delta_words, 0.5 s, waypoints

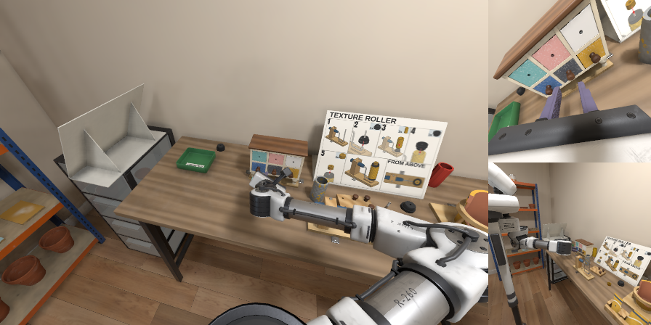R 100 512 509, 24 46 86, 84 35 -42, 33. Base. Camera 610, 0 65 76, 100 0 0

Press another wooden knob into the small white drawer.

R right 114 up 50 near 25 tipnear 10 cw 13 tipleft 31 B500500500
